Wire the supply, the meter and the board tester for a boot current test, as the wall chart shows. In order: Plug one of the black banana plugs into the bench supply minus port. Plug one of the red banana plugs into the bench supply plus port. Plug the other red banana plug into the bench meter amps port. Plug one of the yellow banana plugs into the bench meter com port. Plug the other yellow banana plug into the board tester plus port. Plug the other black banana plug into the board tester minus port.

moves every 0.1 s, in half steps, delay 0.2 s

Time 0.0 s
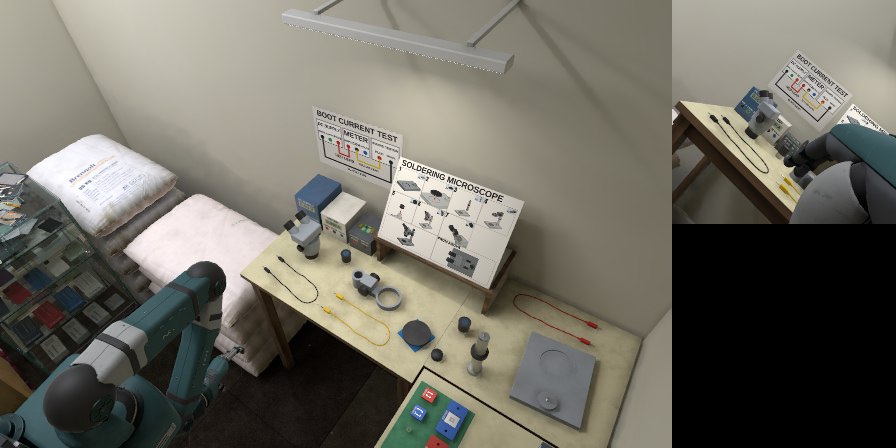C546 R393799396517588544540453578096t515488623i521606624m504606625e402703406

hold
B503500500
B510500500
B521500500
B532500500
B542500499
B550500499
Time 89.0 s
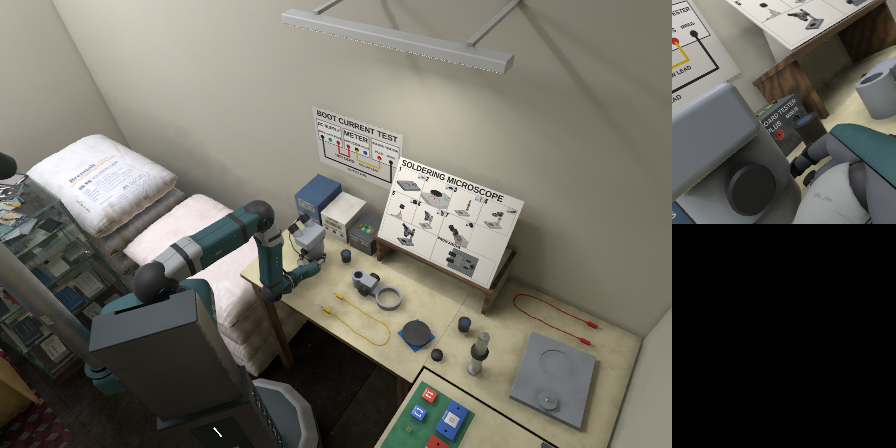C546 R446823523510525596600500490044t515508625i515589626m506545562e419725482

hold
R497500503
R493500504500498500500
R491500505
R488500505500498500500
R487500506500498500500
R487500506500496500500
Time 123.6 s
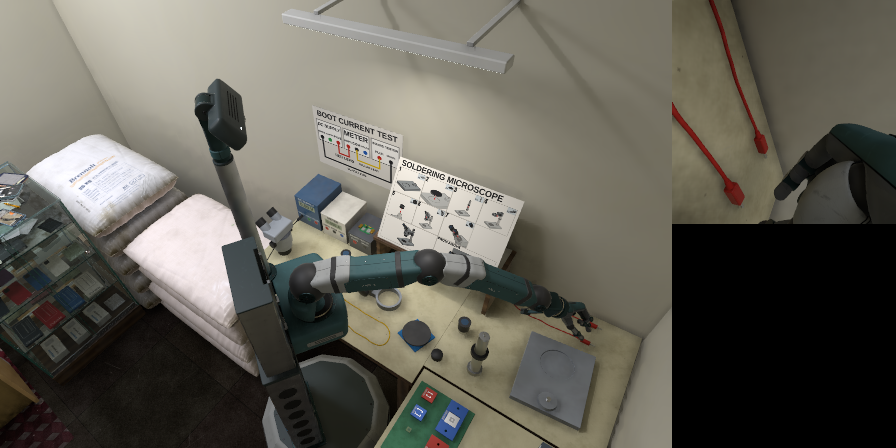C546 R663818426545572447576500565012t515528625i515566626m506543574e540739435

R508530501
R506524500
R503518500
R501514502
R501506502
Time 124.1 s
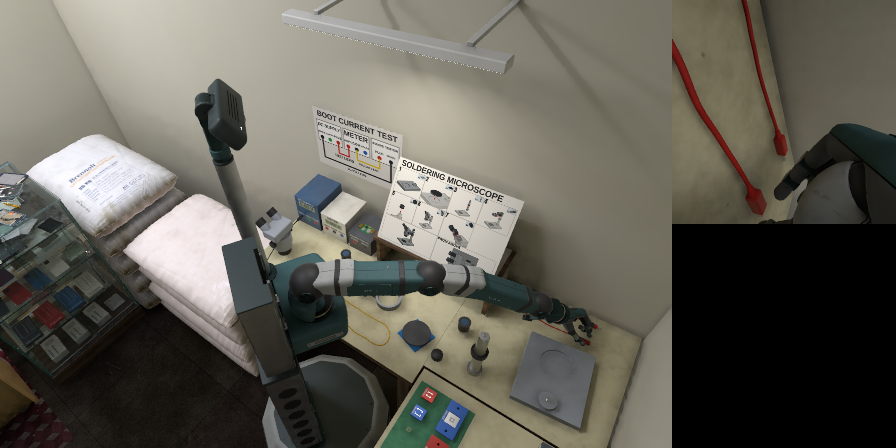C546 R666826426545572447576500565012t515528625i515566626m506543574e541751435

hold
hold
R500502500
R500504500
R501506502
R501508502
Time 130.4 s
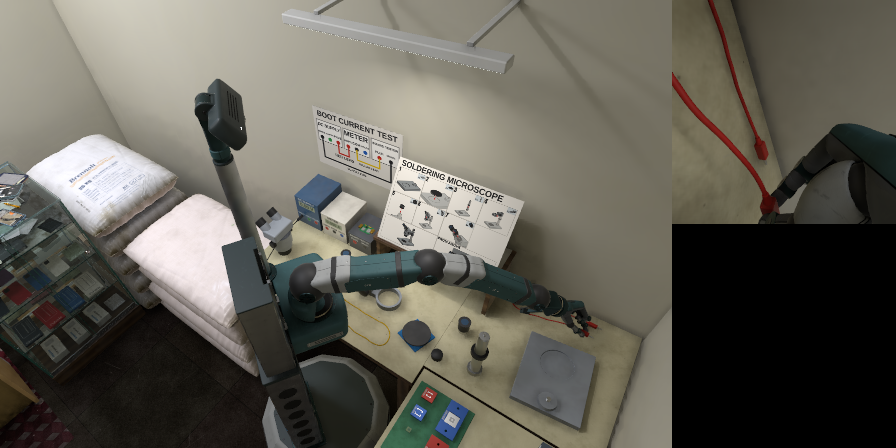C546 R663818428546572448576500566001t515534624i516557626m507544566e540738436

R488476505496498495500m500500498
R484472506496496495500
R484470506496496495500
R484468506496498495500
R484468506498498494500
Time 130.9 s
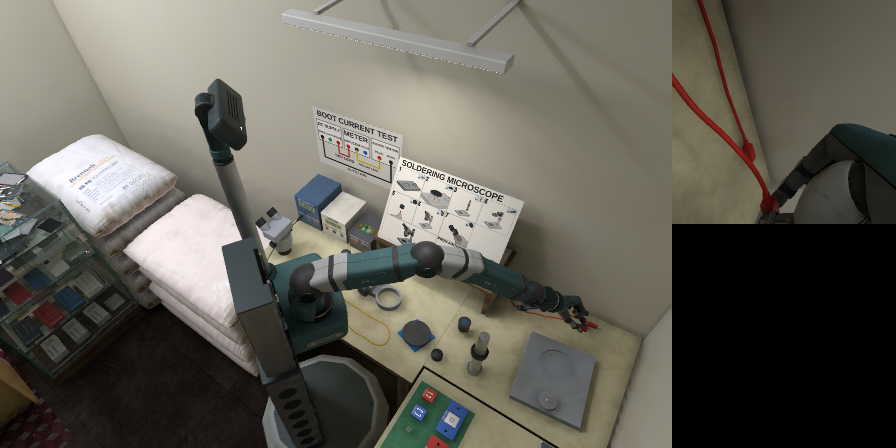C546 R660812429549569447574499568001t516534624i516557625m507545564e538730437

R483468505495496494500
R483468505495496494500
R486470505496496495500
R487474503496498495500
R489478502497498497500
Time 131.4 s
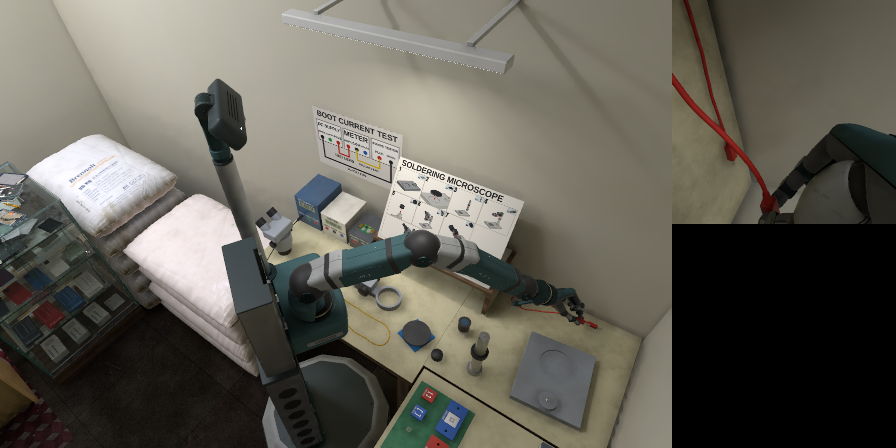C546 R656804431555564446571498570001t516534624i516557625m507545563e534720438

R491484502497498497500
R496488501
R498494501
hold
hold
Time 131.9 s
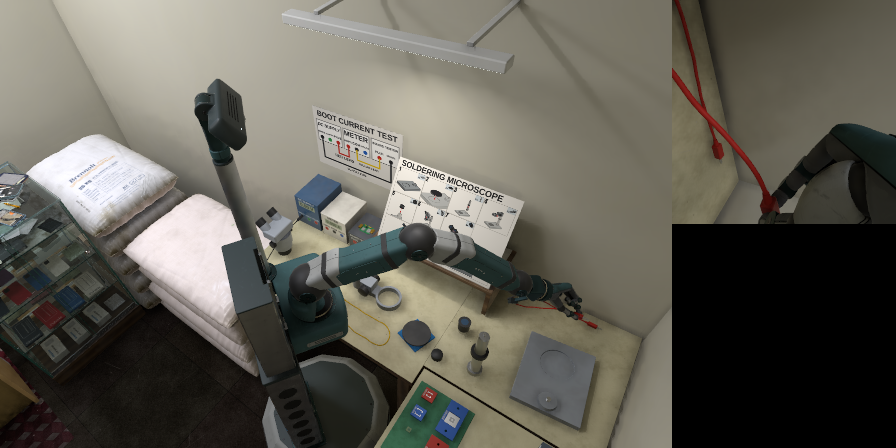C546 R654798432558561446570497571001t516534624i516557625m507545563e532714438

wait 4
R500498500
R500492500e500492500
R500484500e500484500
R500478500e500476500
R499472498e500470500
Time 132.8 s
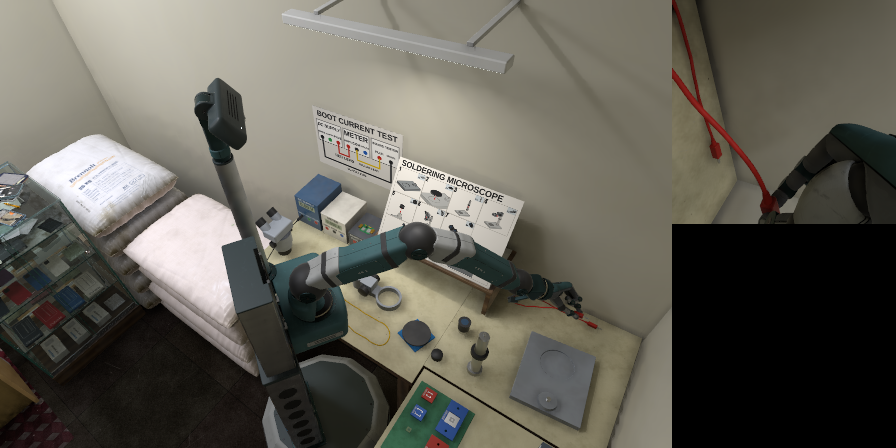C546 R654797432558561446570497571001t516534624i516557625m507545563e532714438

R500462500e500462500
R500454500e500456500
R500448500e497452500
R500446500e497452500
R500452500e497454500
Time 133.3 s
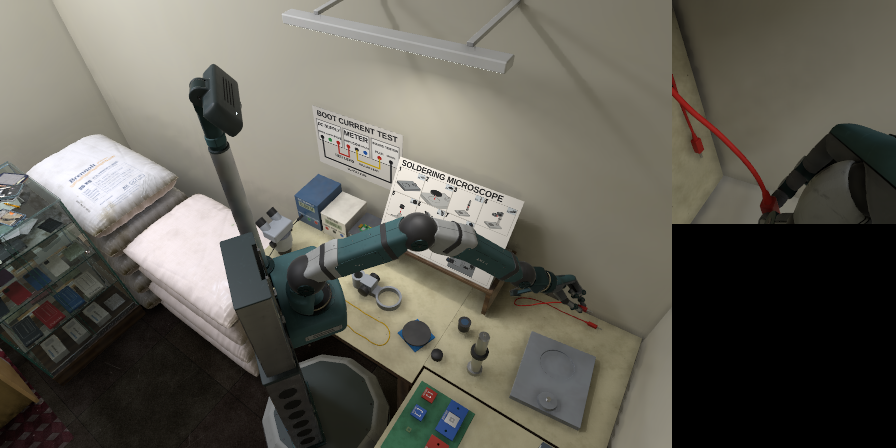C546 R653787432558561446570497571001t516534624i516557625m507545563e532705438

R500454500e500456500
R500458500e500456500
R500456500e500456500
R500456500e500456500
R500454500e500456500
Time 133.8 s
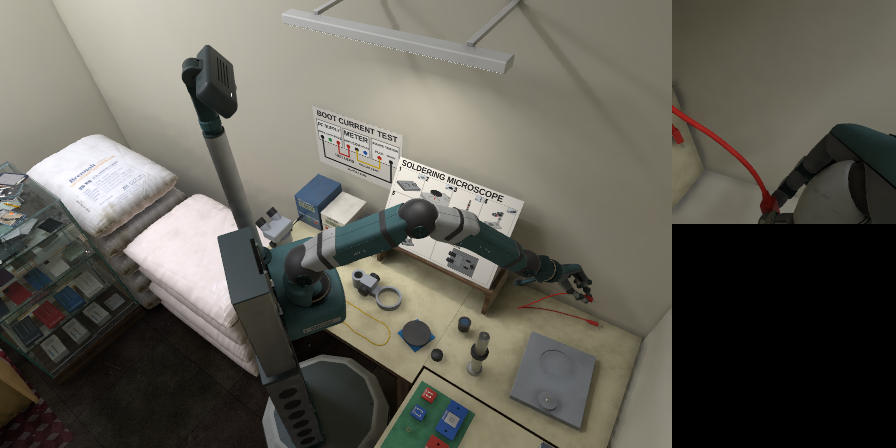C546 R654775432558561446570497571001t516534624i516557625m507545563e531693438

R500456500e500456500
R500458500e500456500
R500456500e500454500
R500452500e500452500
R500454500e500454500
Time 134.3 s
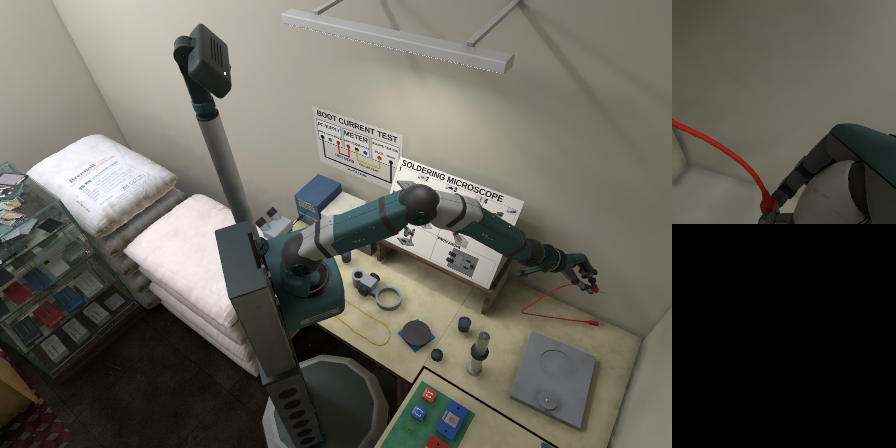C546 R654763432558561446570497571001t516534624i516557625m507545563e531681438

R500454500e500454500
R500454500e500454500
R500452500e498452501
R497456500e500456500
R500458500e500458500
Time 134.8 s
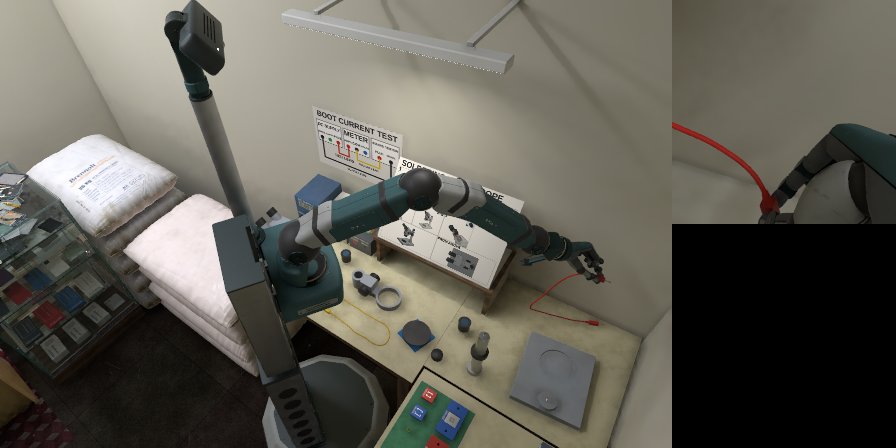C546 R654751432558561446570497571001t516534624i516557625m507545563e531669438

R500458500e500458500
R500456500e500456500
R500456500e500456500
R500458500e500456500
R500456500e500456500
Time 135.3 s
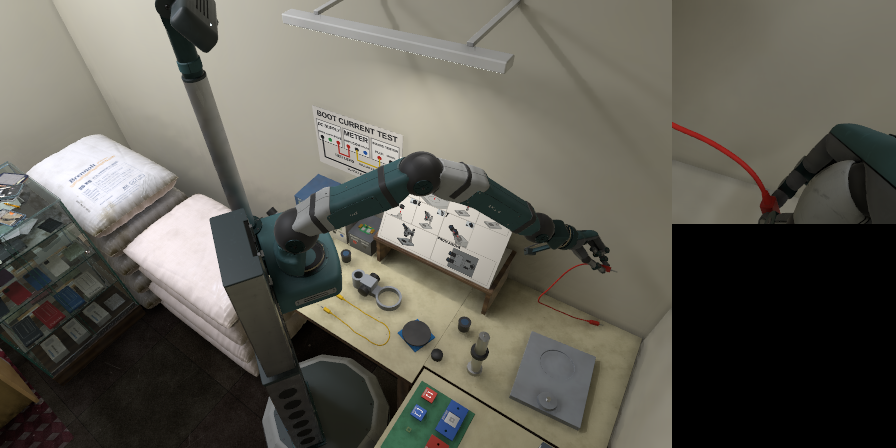C546 R653739432558561446570497571001t516534624i516557625m507545563e531657438

R500456500e500456500
R500456500e500456500
R500456500e500456500
R500454500e500456500
R500456500e500456500
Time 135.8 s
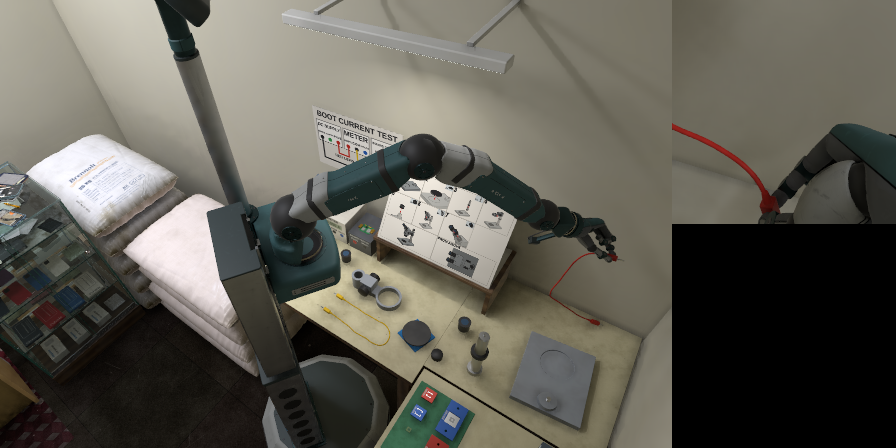C546 R653728432558561446570497571001t516534624i516557625m507545563e531646438

R500460500e500458500
R500466500e503462500
R500472500e503468500
R500480500
R500490500e500488500
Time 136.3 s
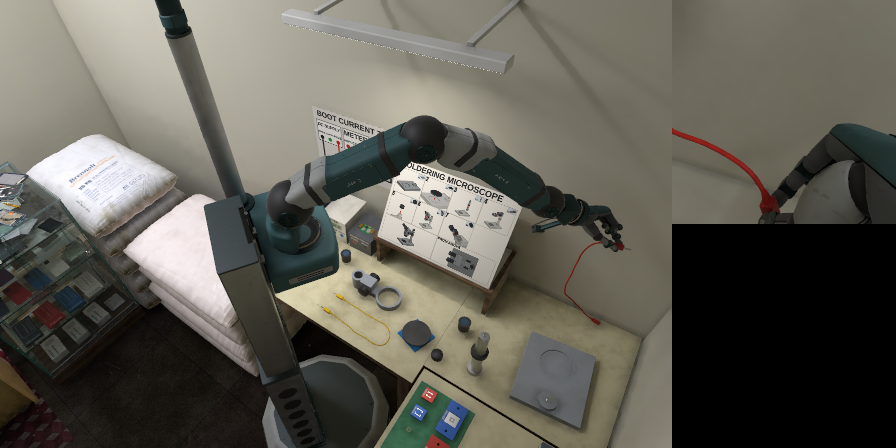C546 R654718432558561446570497571001t516534624i516557625m507545563e532635438

hold
R500496500
hold
hold
hold
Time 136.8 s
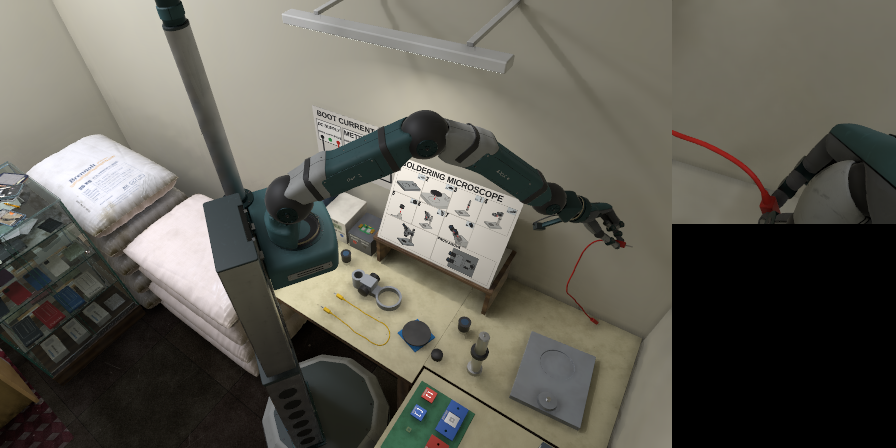C546 R654716432558561446570497571001t516534624i516557625m507545563e532632438

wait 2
R500498500
R500490500499500498500
R498480501498498494500
R496466501496498493500
R496456501495498491500
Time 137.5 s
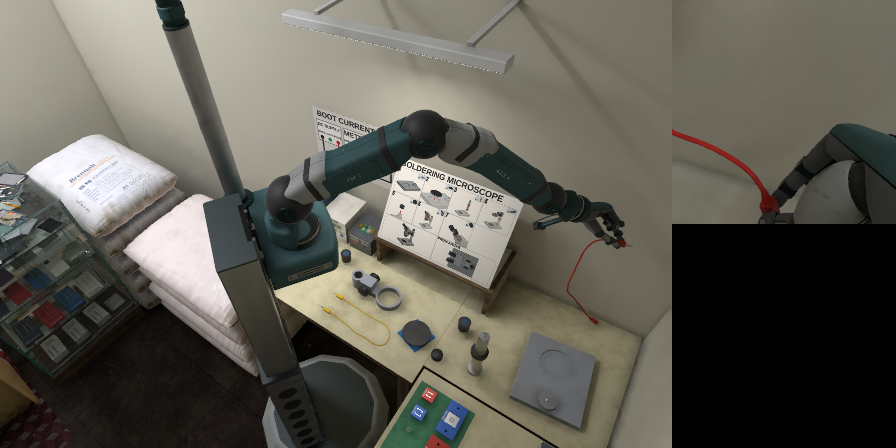C546 R654715432558561445570497571001t516534624i516557625m507545563e532631438

R497444500494496490500t500510498m500500499
R496436498492496488500
R495432497491496487500
R493432498491496487500
R492432499492496488500
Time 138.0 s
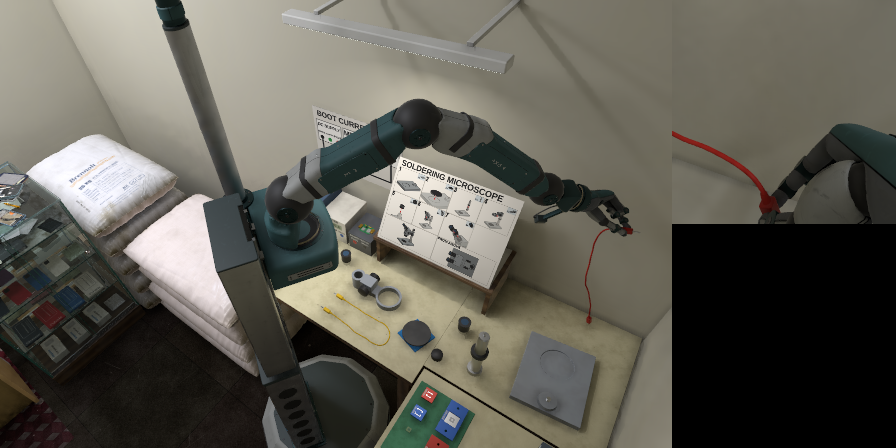C546 R653702432564552444568495574001t515535624i516557625m507545563e527624438

R490430498492498488500
R487430498491498487500
R485434498491498487500
R486434496491498487500
R488432495491498487500
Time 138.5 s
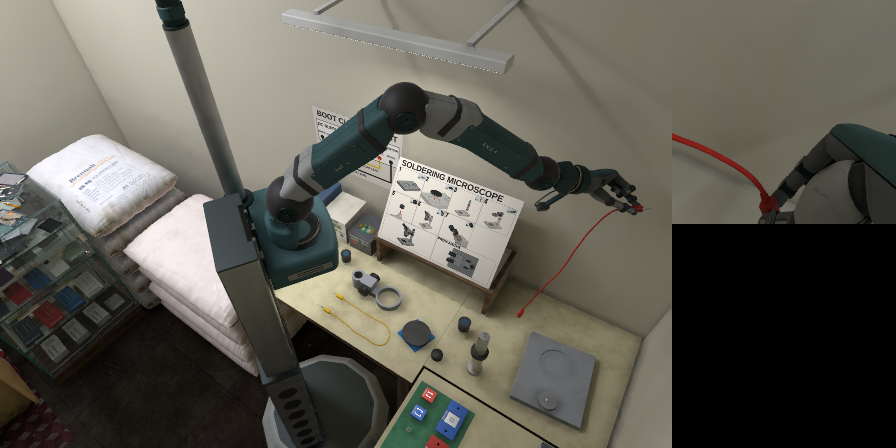C546 R651684431572540443565493576001t515535625i516557625m507545563e521615438

R483436493492500488500
R478436490492500488500
R474436485492500488500
R471436482494502487500
R470440481494502487500
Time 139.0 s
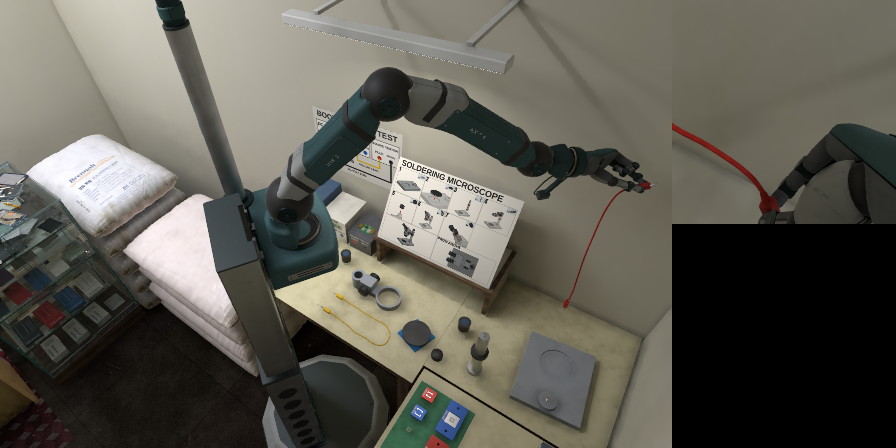C546 R646666430576527441563492577001t515535625i516557625m507545563e512607438

R469444479494502490500
R465446475494504490500
R462446472494504490500
R462448472494504490500
R459452472495504491500
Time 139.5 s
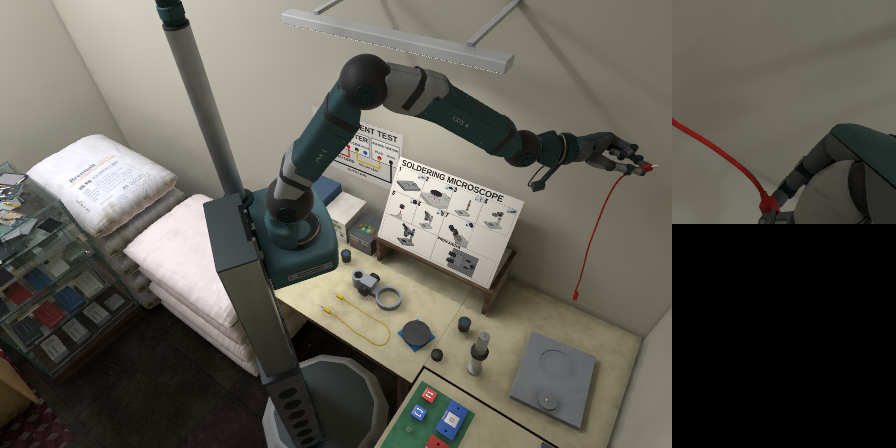C546 R638650426577515438563489577001t515535625i516557625m507545563e502599437

R457456469495506491500
R453458467495506494500
R451464466496506495500
R449468463496508495500
R449472460496508495500
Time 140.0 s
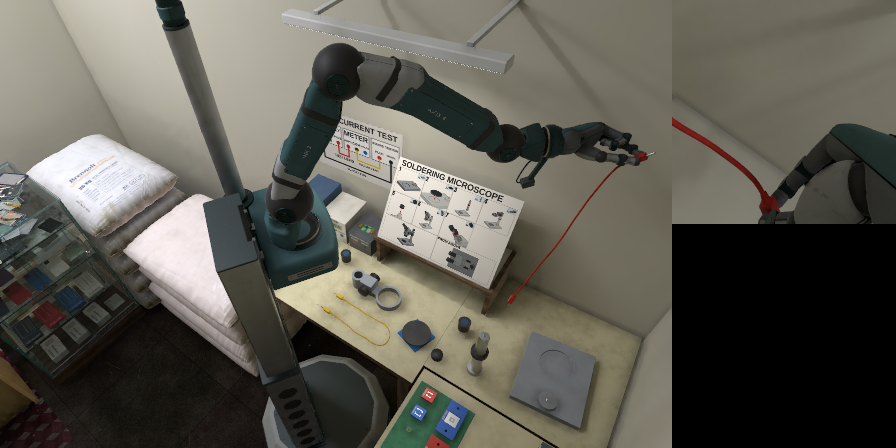C546 R628639419576506435565488575001t515535625i516557625m507545563e491593436

R449474460497508497500t500512496i502488496
R448476458497508497500t500510497i502490497
R446478457497510497500
R446480457497510497500
R445482455499510498500
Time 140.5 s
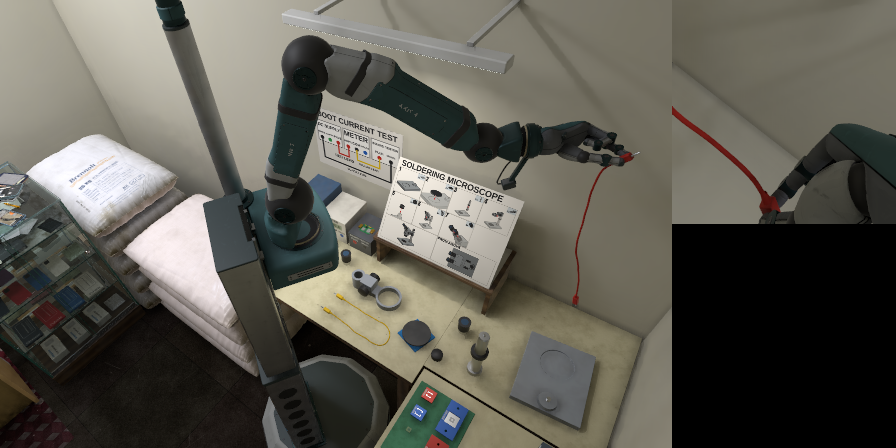C546 R613630409571501430570488571001t515535624i516557626m507545563e478588436

R445486455499510498500t501511496i502488496
R445488455499512498500i501489496
R446490454499512498500t501512496i501487495
R446490454500512500500t501510497i501489496
R447492451500512500500t501509497i502490497
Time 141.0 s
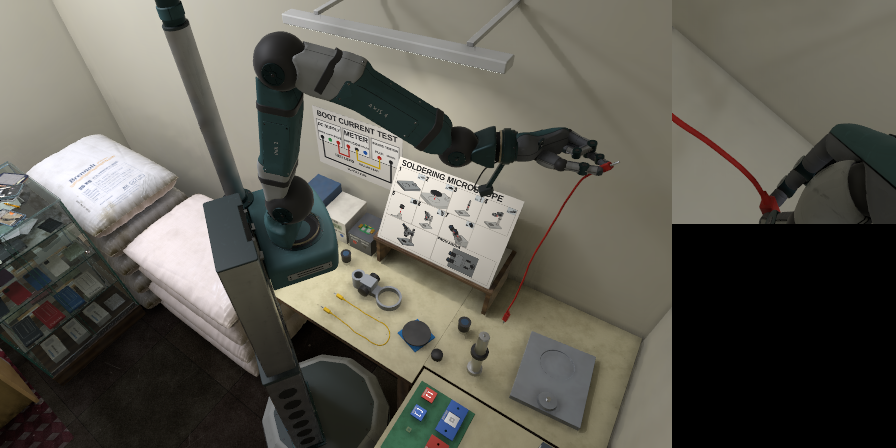C546 R599626398565498424575488564001t515535624i517557626m507545563e466586436

R448496450500514500500t501511496i502488496
R448498450500514500500t501509497i502490497
R448500450500514500500t501511497i502488496
R450500448500514500500t501514496i502486495
R450500448500514500500t501511497i501488496
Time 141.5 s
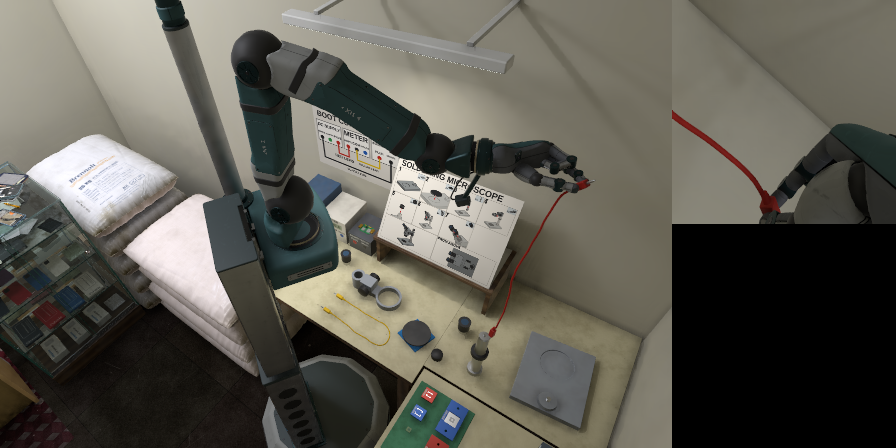C546 R586624387557498418581488557001t515535624i516557626m507545562e456585438

R448500450500514500500t501509497i501490496
R448500450500516500500t502511496i502488495
R448500447500516500500t502514496i503486495
R451500447500516500500t502512496i502489496
R457502450500514500500t501514495i502487495
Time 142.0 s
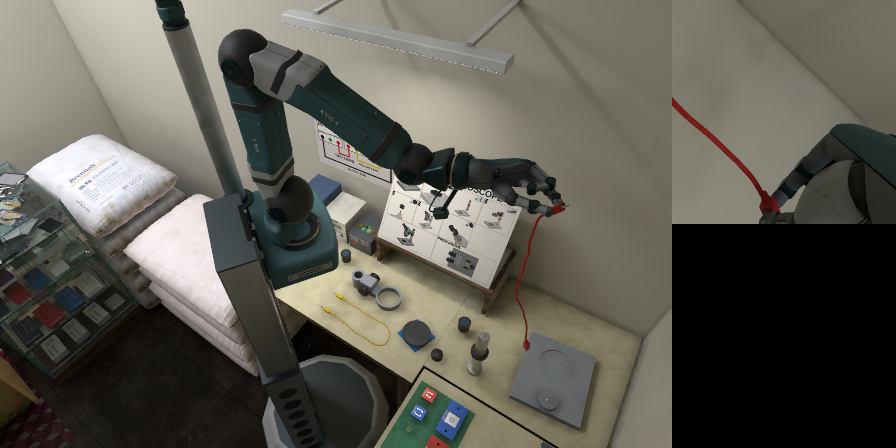C546 R572624375547498412587488547001t515535624i516557626m507545562e450586441

R463502458500512500500t501511497i501488496
R472500468500510500500t501509498i501490497
R480500477
R488500486500504500500
hold
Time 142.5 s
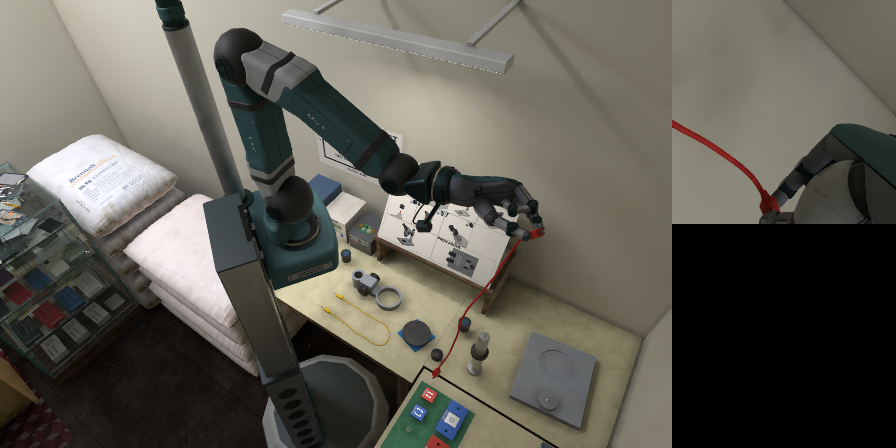C546 R560624363536498407593488536001t515535624i516557626m507545562e448586444

hold
hold
hold
hold
hold
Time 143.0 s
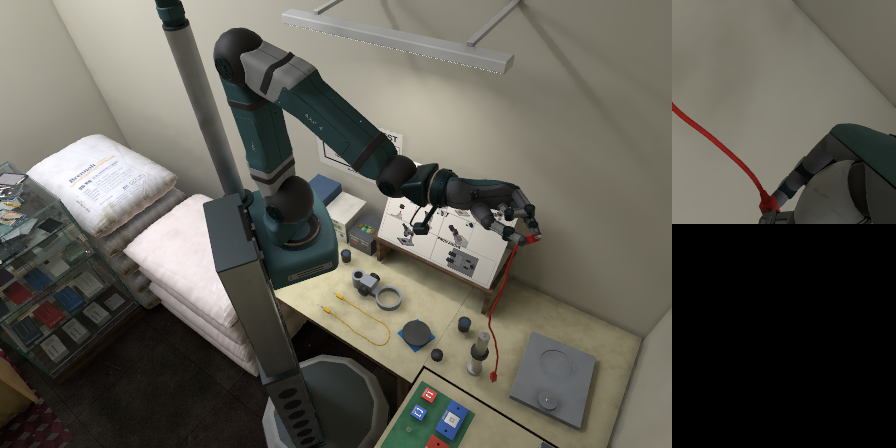C546 R559624361534498406593488534001t515535625i516557626m507545562e448586444

hold
hold
hold
hold
hold
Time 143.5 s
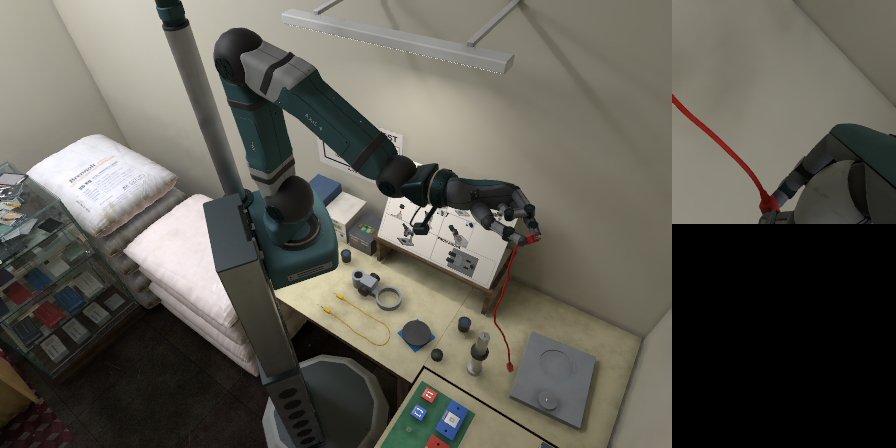C546 R559624361534498406593488534001t515535625i516557626m507545562e448586444

hold
hold
hold
hold
hold
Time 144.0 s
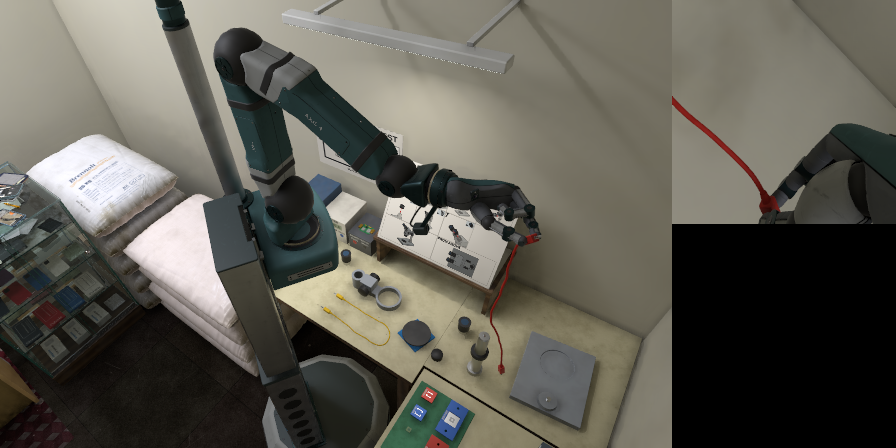C546 R559624361534498406593488534001t515535625i516557626m507545562e448586444

hold
hold
hold
hold
hold
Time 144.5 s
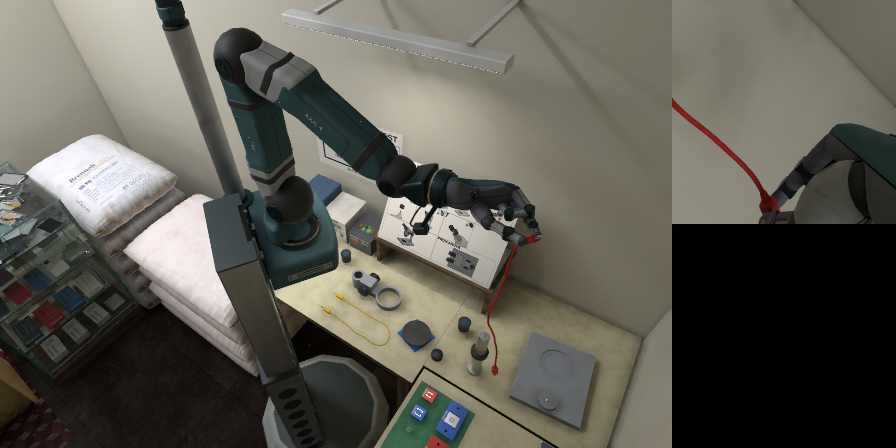C546 R559624361534498406593488534001t515535625i516557626m507545562e448586444

hold
hold
hold
hold
hold
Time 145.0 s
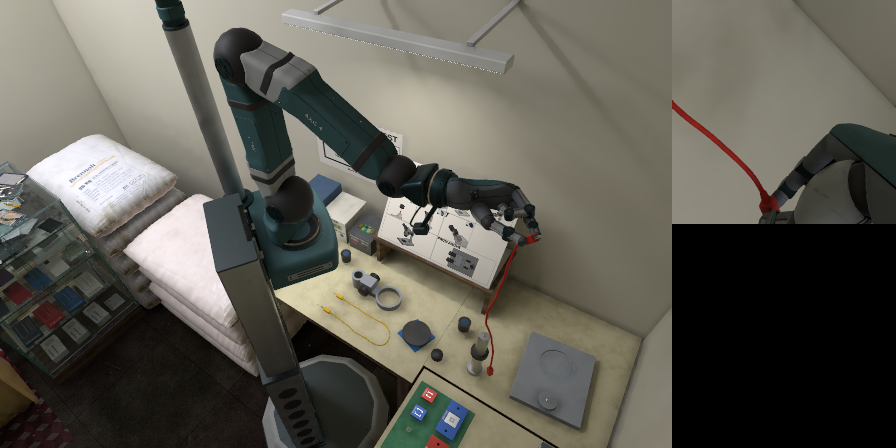C546 R559624361534498406593488534001t515535625i516557626m507545562e448586444

hold
hold
hold
hold
hold
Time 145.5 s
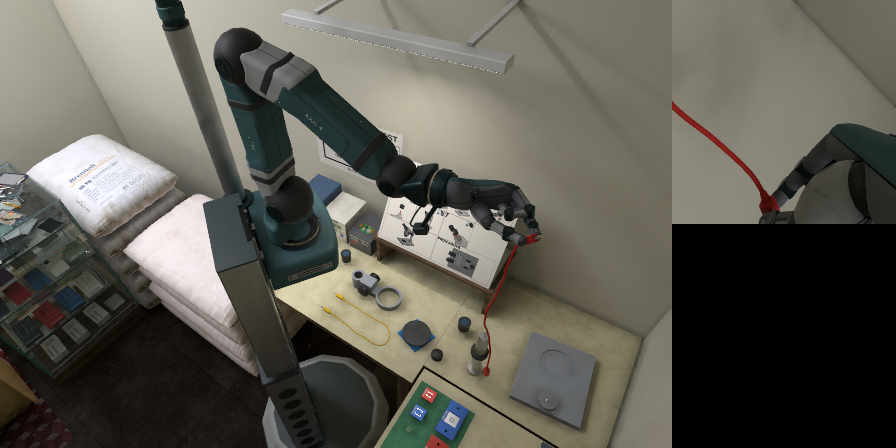C546 R559624361534498406593488534001t515535625i516557626m507545562e448586444

hold
hold
hold
hold
hold
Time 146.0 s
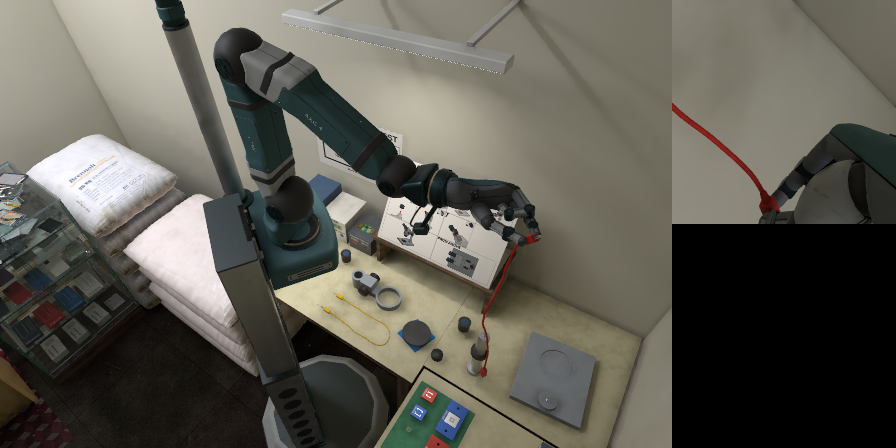C546 R559624361534498406593488534001t515535625i516557626m507545562e448586444

hold
B500500503
B500500511
B500500525
B500500539
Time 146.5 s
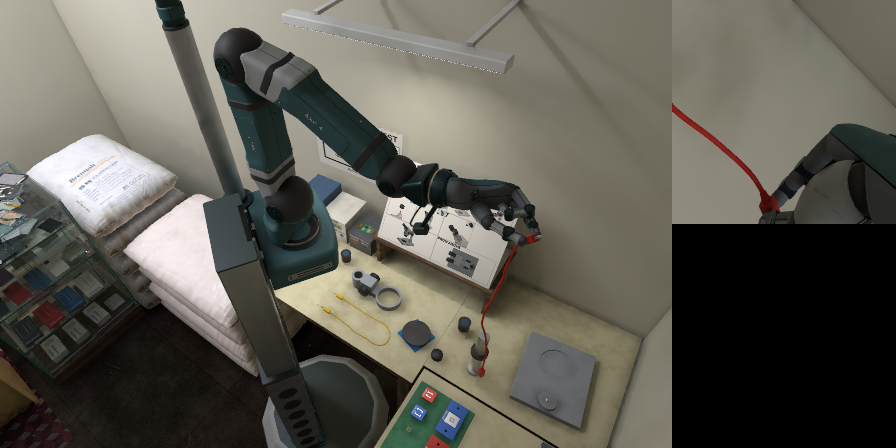C546 R559624361534498406593488534001t515535625i516557626m507545562e448586444

B500500552
R501498502 B500500562
B500500570
B500500575
B500500578
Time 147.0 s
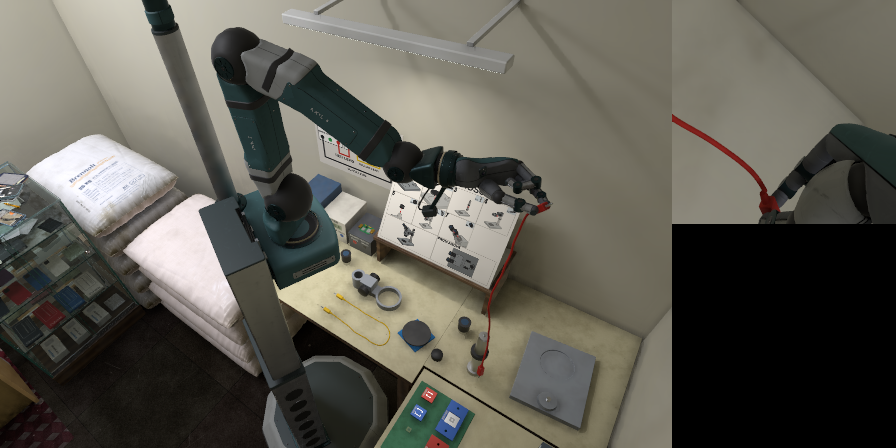C546 R569624380548498412587488548001t515535625i516557626m507545562e446586445

R498500501 B500500577
B500500573
B500500567
B500500559
B500500548
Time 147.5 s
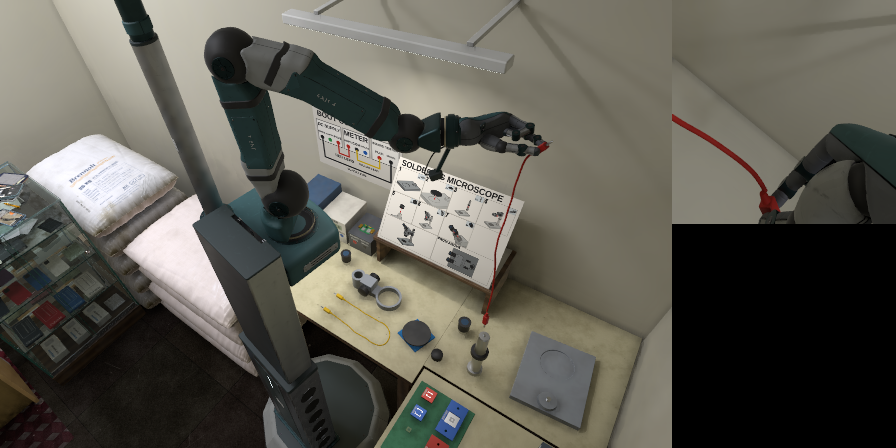C546 R578624417570498429571488570001t515535625i516557626m507545562e443586445

R502500499 B500500535
B500500521
R502500499 B498500510
B491500510
B478500519
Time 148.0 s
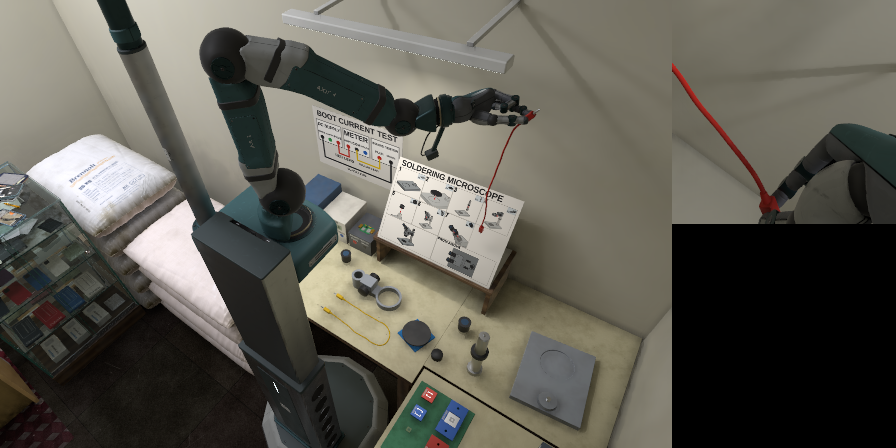C546 R579624438580498440559488580001t515535625i516557626m507545562e441586446

B464499533
B451498545
B443497553
R497500497 B438497556
B437497558
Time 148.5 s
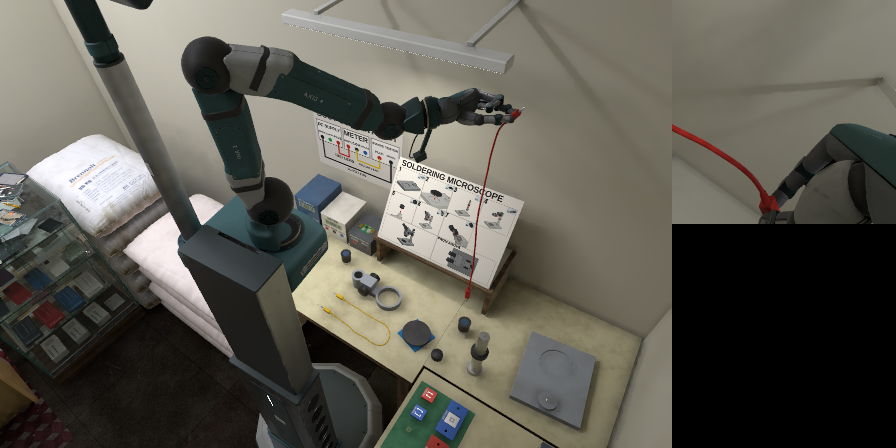C546 R571624440585498448551488585001t515535625i516557626m507545562e432586434

B439497556
R501500502 B444497551
B453498543
R503500503 B466499531
B480499518
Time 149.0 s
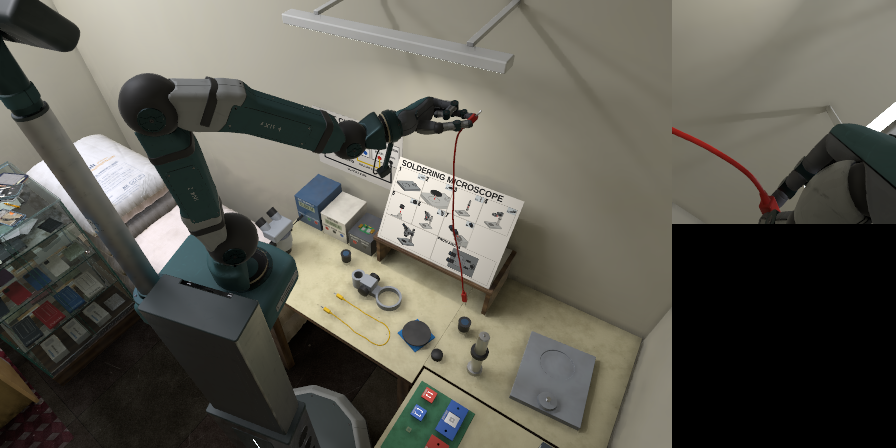C546 R550624438594498467533487594001t515535625i516557626m507545562e416586405

R505502509t502510497
hold
R503502503
R502500499
hold
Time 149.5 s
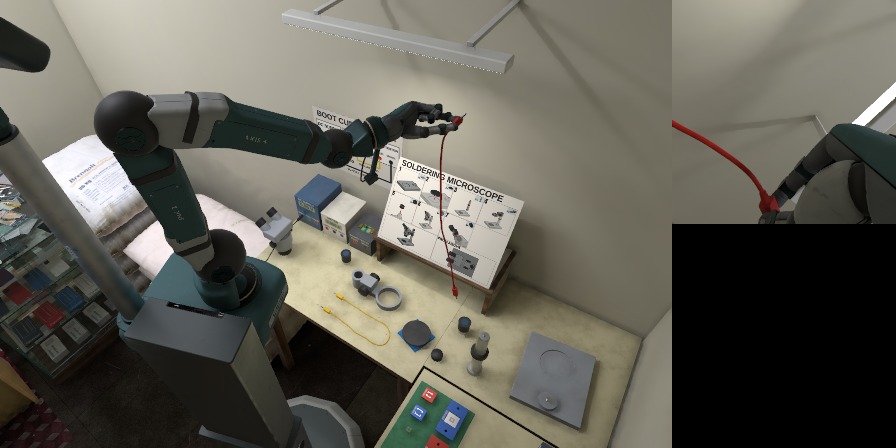C546 R545624437596498472527488595001t516535625i516557626m507545562e412586395

hold
hold
hold
hold
hold
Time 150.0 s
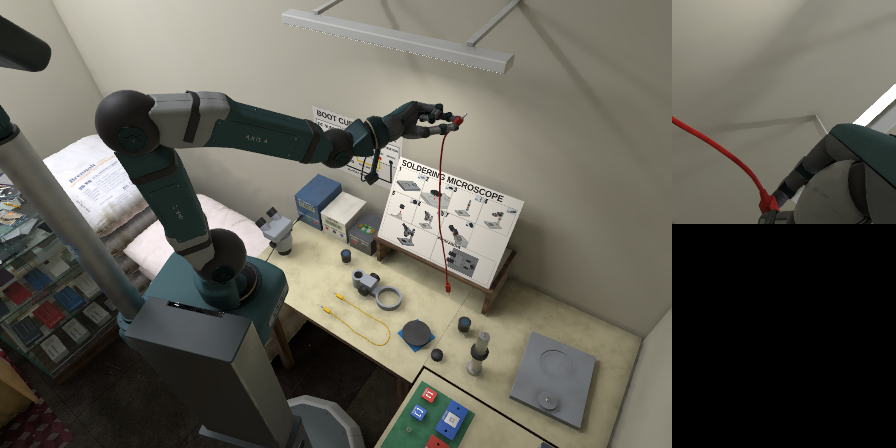C546 R545624437596498472527488595001t516535625i516557626m507545562e413586395

hold
hold
hold
hold
hold
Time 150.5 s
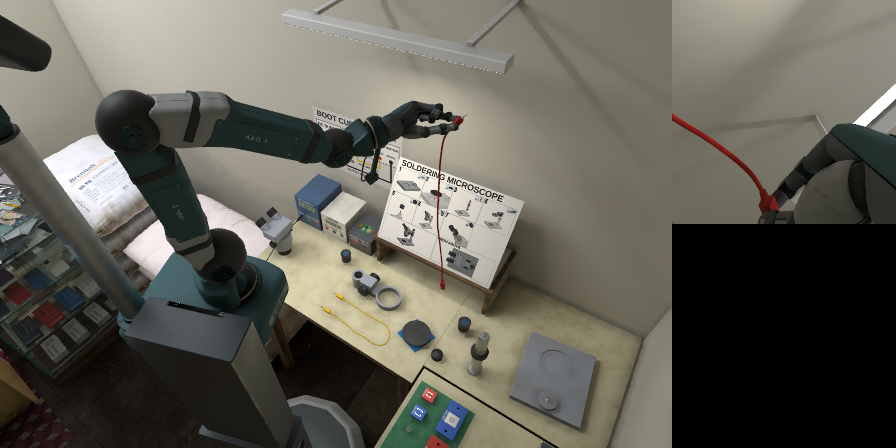C546 R545624437596498472527488595001t516535625i516557626m507545562e413586395

hold
hold
hold
hold
hold
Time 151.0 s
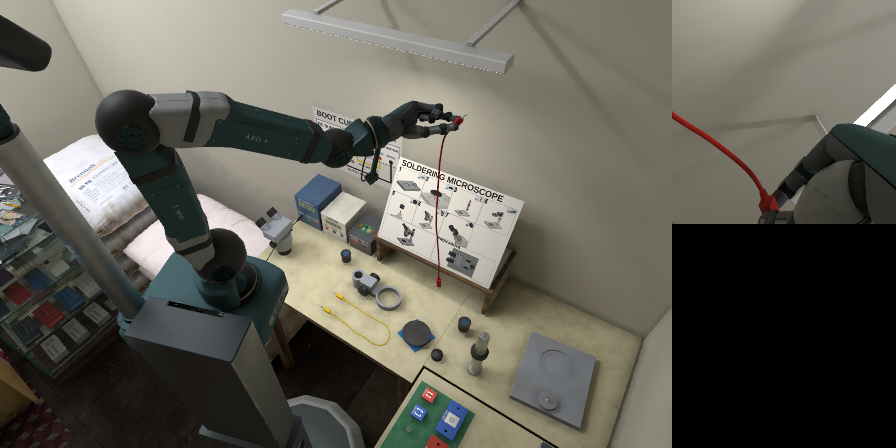C546 R545624437596498472527488595001t516535625i516557626m507545562e413586395

hold
hold
hold
hold
hold
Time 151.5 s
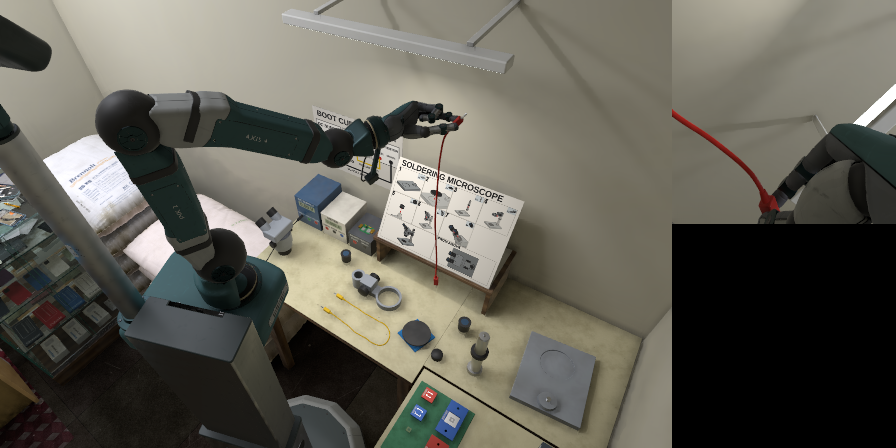C546 R545624437596498472527488595001t516535625i516557626m507545562e413586395

hold
hold
hold
hold
hold
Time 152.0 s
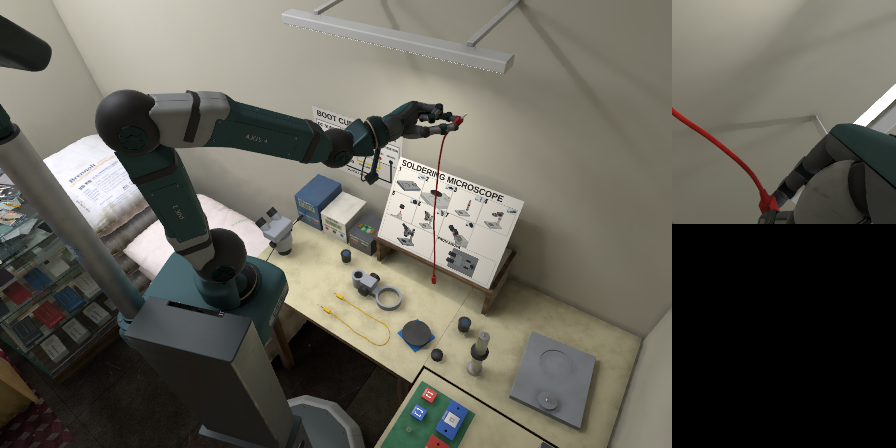C546 R545624437596498472527488595001t516535625i516557626m507545562e413586395

hold
hold
hold
Rt500509497
hold
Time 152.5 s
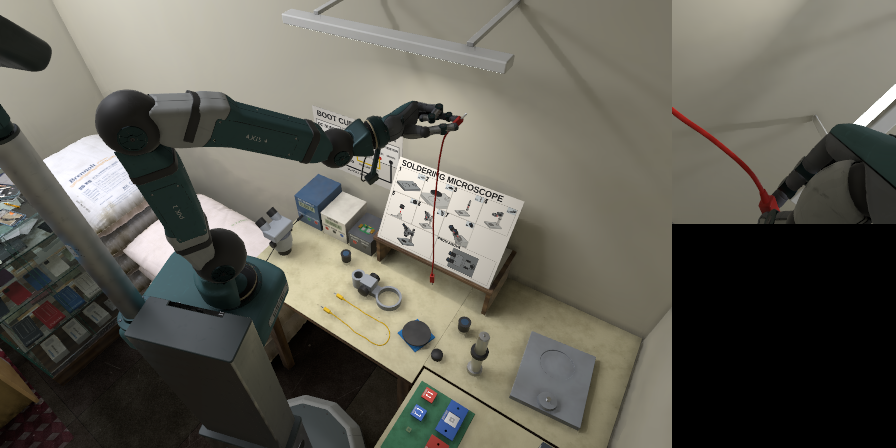C546 R545624437596498472527488595001t516535625i516557626m507545562e413586395

hold
hold
hold
hold
hold
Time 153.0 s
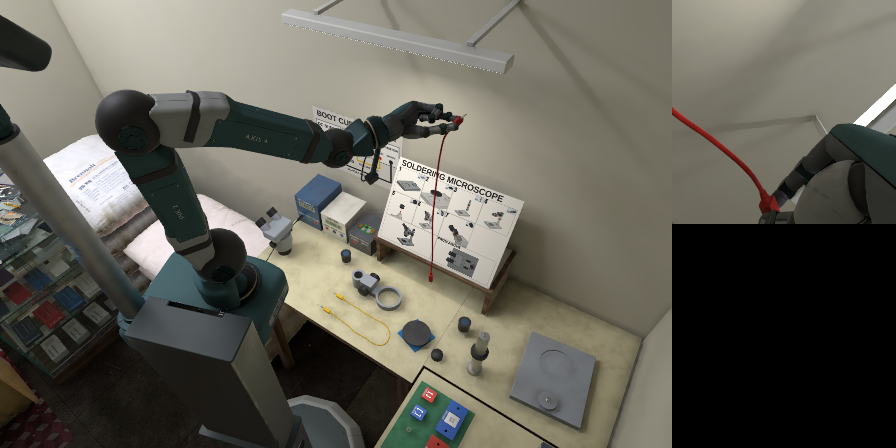C546 R545624437596498472527488595001t515535624i516557626m507545562e413586395

hold
hold
hold
hold
hold
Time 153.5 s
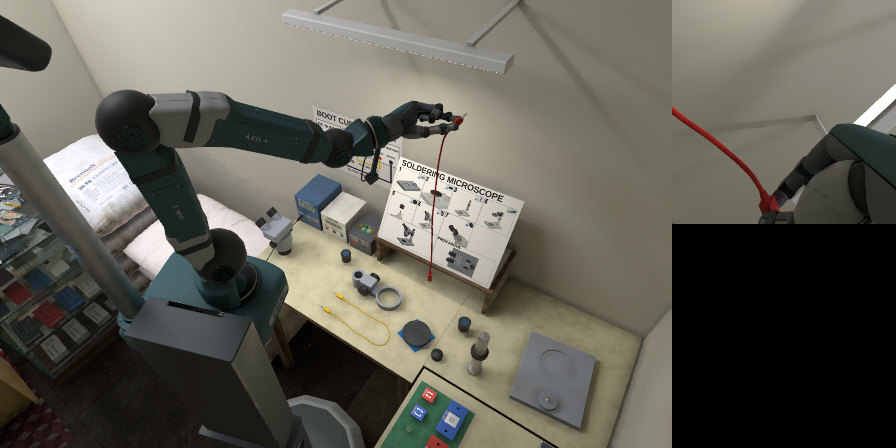C546 R545624437596498472527488595001t515535624i516557626m507545562e413586395

hold
hold
hold
hold
hold
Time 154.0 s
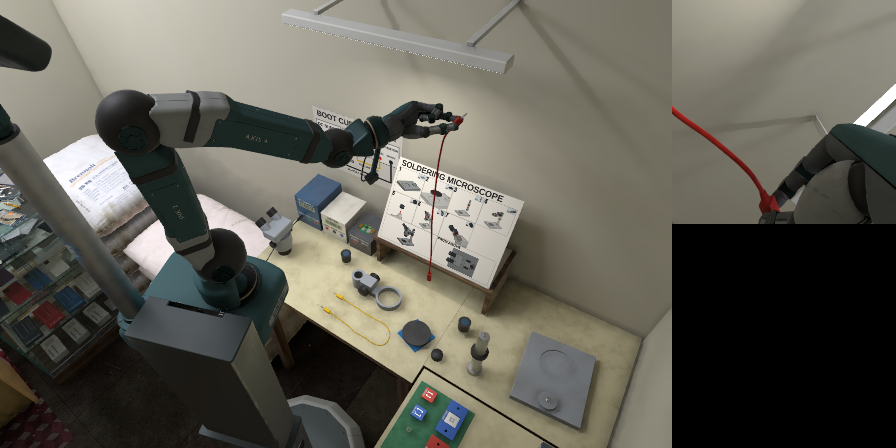C546 R545624437596498472527488595001t515535624i516557626m507545562e413586395

hold
hold
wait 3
R497502508500498500500
R492506518498496501500
R485512526500494503500
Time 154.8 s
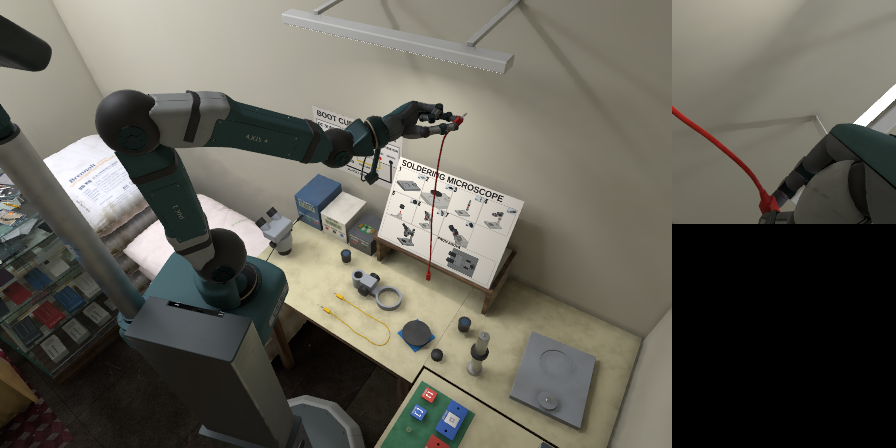C546 R545624437596498472527488595001t515535624i516557626m507545562e413586395

R481514536500490503500
R476516545500488506500
R472518553498486507500
R466518556498484510500t501511496i502489496
R465518557498484510500t501510497i502490497
